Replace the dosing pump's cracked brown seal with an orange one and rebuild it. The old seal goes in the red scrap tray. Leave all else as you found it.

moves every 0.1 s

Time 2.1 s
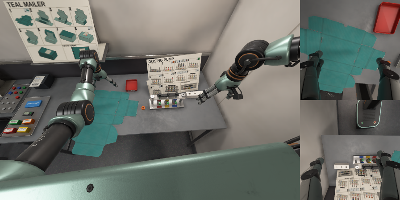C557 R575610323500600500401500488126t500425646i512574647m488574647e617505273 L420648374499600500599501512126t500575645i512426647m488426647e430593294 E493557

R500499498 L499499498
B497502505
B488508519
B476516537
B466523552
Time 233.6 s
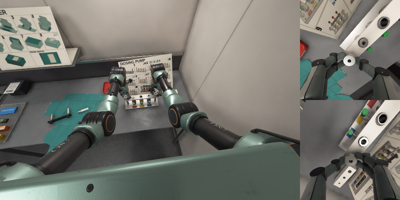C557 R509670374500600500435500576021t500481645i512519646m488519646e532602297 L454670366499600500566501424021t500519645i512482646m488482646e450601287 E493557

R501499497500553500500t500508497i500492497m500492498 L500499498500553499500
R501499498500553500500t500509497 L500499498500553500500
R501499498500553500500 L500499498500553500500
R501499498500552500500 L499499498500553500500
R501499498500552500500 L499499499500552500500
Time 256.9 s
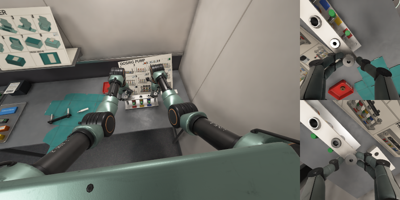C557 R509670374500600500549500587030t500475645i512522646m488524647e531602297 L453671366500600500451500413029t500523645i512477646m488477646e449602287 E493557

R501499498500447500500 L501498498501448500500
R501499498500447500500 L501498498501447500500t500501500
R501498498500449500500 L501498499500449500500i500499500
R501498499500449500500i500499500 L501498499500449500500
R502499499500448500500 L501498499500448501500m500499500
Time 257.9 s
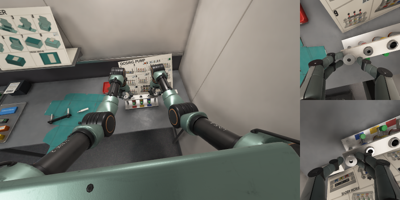C557 R509670374501600500401501511030t500475645i512521646m488524647e532602297 L454670366500600500599500489032t500525645i512476646m488476646e450601287 E493557

R500499499500483500500 L499498499501483501500
R500499498
Rt500499500 L501499498500500500500
Ri500501500
Rt500501500i500500501m500498500 Lt500499500m500501500
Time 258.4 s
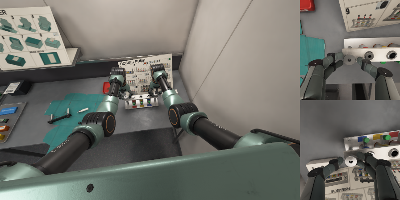C557 R509670374501600500400501496031t500475645i512523646m488524647e532602297 L454670366499600500600501504032t500525645i512476646m488476646e450601287 E493557

Rt500505500i500496500m500494500 Lt500495500i500504500m500505500
R500499498500501500500i500495500 L500499499500501500500
R500499498500502500500t500505500i500494500m500494500 L500499499500502500500t500495500i500504500m500505500
R501499499500503500500t500502500i500495500m500500499 L500498498500503500500t500498500i500501500m500505500
R501499499500507500500t500500499i500495500 L500498498500507500500t500501500i500499500m500505500
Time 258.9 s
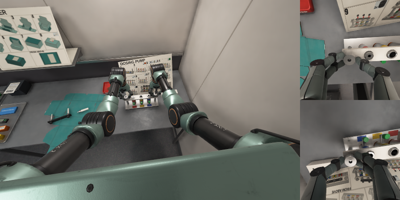C557 R509670374500600500400500499024t500479646i512518647m488521647e532602297 L454670366499600500600501500024t500521646i512479647m488482647e450601287 E493557

R501499498500514500500t500502500i500499500m500497499 L499499498500514500500m500502500
R500499498501527500500t500506498i500496498m500492498 L499499498500527500500t500494498i500504499m500502499
R501499498501541500500t500510497i500494497m500490497 L500499498500542500500t500490497i500507498m500505498
R501498499500550500500m500491498 L501499498500550500500t500493498i500505499m500503499
R501498498500553500500 L501499499500553500500m500504498
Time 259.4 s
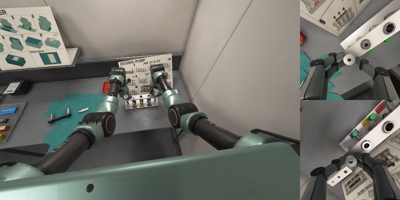C557 R509670374501600500422501562021t500481645i512518646m488520647e532602297 L454670366499600500578501437022t500520645i512479646m488483646e450602287 E493557

R501498498501553500500t500509497i500493498m500490497 L501498498500552499500t500494498i500506499m500505498
R501499498501553501500t500510497i500492498m500489497 L501498498500553499500t500492498m500506498
R502499498500552501500t500511496i500491497m500487496 L501498498500552500500t500491497i500508498m500507498
R502498498500552500500 L501498498500552500500t500490496i500509497m500508497
R502499498500553500500 L501499498500553500500t500490496i500510497m500509497
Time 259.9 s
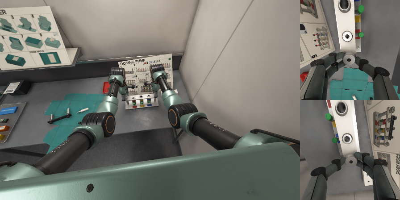C557 R509670373500600500510499599020t500481645i512518647m488520647e532602296 L453670366500600500490500401021t500519645i512479646m488483646e450602286 E493557

R502499498500553500500 L501499498500553500500
R502499498500552500500 L502498497500553500500
R502499497500552500500 L502498497500553500500
R502499497500554500500 L501499497499553500500
R502499497500553501500 L501498496499552500500
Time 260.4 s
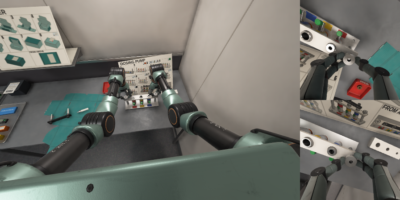C557 R509670374500600501584499554020t500481645i512517646m488520647e532601297 L453670366500600500416501446021t500519645i512479646m488483646e450601286 E493557

R502499496500539501500 L501498496500539500500
R502499495500518500500 L501499495500518500500
R501499495
Rm500490497
R501498497500500500500 L500498497500500500500
hold
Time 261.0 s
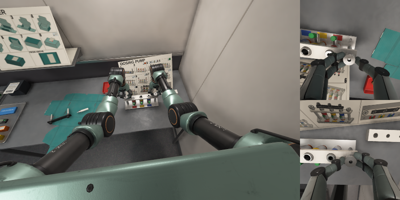C557 R509670374500600501598500521020t500481645i512517646m488520647e532601297 L452670367501600500402501479021t500519645i512480646m488483646e449602286 E493557

hold
hold
hold
R501498498500500500500 L500498497500500500500
hold
hold
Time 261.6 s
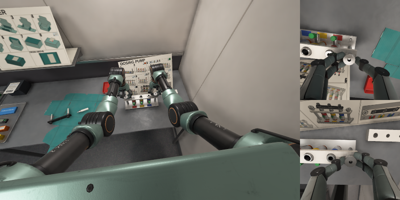C557 R509670374500600501598500521020t500481645i512517646m488520647e532601297 L452670367501600501402501480021t500519645i512480646m488483646e449601287 E493557

hold
R501498496500498500500t500508497i500495498m500493498 L500499496499498500500t500493498i500506498m500506498
R501499495500495500500t500502500i500499500m500498500 L501499494499495500500t500498500i500502500m500501500
R501499495500487500500t500499500i500501500m500501500 L501499494499487501500t500501500i500499500m500499500
R501498495500477500500t500498500i500502500m500503500 L501499494499477501500t500502500i500497500m500498500
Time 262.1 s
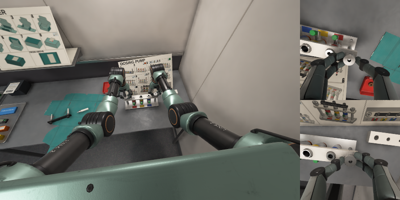C557 R509670374500600501595500530023t500479646i512518647m488520647e532602297 L453670366501600500404501471023t500520646i512479647m488481647e450601286 E493557

R501499495500464499500t500497500i500503500m500504500 L501499495500463500500t500503500i500496500m500497500
R500499497500453499500t500497500i500503500m500505500 L501499496500452500500t500503500
R500498498499449500500m500503500 L500498497500448500500i500499500
R500498498499447500500i500501499 L500498499500447500500m500500499
R501498498500448500500 L500499499500449500500
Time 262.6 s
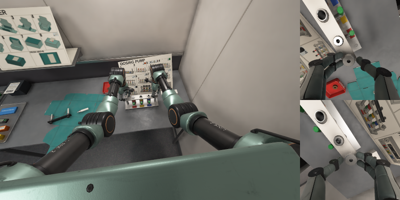C557 R509670374500600500541500591031t500476646i512523647m488525647e531602297 L453670366500600500459500409030t500524646i512476647m488477647e449602287 E493557

R501498498500448500500 L500499499500448500500
R501498498500448500500 L501499498500448500500
R501499499500448500500 L501499498500448501500
R502500499500448500500i500501501 L501499498501448501500m500498501
R502499499500449500500 L501499499501449500500t500501500
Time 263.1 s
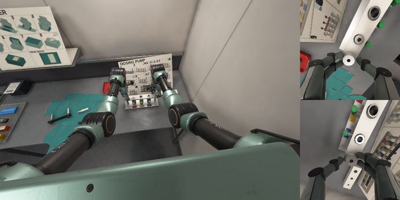C557 R509671374500600500438500579031t500475646i512523647m488525647e532602297 L454671366499600501561501421030t500524646i512476647m488477646e450602287 E493557

R501499499500449500500 L501499499500449500500
R500499499500449500500m500499500 L500499499500449500500
R500498499500447500500t500499500 L500499499500447500500
R500498499500452500500 L500498499500452500500
R500498499501470500500 L500498499500470500500
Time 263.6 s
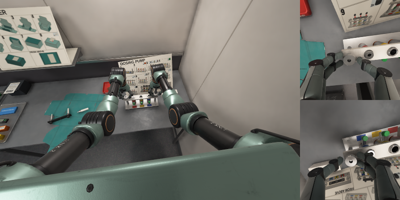C557 R509670374500600500400500505032t500475646i512524647m488524647e532602297 L454671366499600500600501494032t500525646i512476647m488476647e450601287 E493557

hold
hold
R500499498500500499500
hold
R500499499500500500500
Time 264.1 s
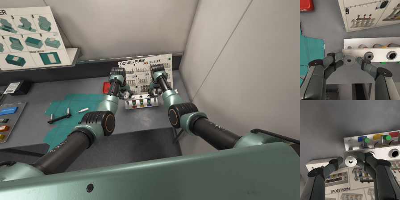C557 R509671374501600500400501495032t500475646i512524647m488524647e532602297 L454671366500600499600500504032t500525646i512476647m488476647e450601288 E493557

hold
hold
R501498498500501500500t500505500i500495500m500495500 L500498498t500495500i500504500m500505500
R501498497500502500500t500506500i500494500m500494500 L500498498501501500500i500505500m500506500
R500499498500502500500t500506500i500494500m500494500 L500499498501502500500t500495500i500505500
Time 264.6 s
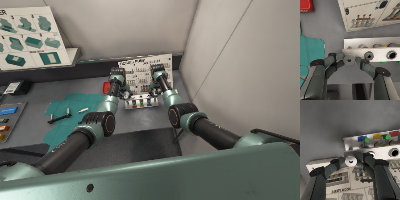C557 R509670373501600500400501497024t500479646i512520647m488521647e532602297 L454670366500600500600500503025t500521646i512479647m488480647e450601287 E493557

R500499499500503500500t500506500i500494500m500499500 L500499498500504500500t500499500i500505500m500506500
R501499499500510500500t500501499i500494499m500500499 L500499498500510501500i500500499m500506500
R501499499500519500500t500504498i500497498m500495498 L500499499500518500500t500496499i500503499m500503499
R501500499500533500500t500508497i500495498m500490497 L501499498500533500500t500490497i500506498m500504498
R501499499501545500500t500512496i500493497m500487497 L501498499500546500500t500487495i500510497m500506497
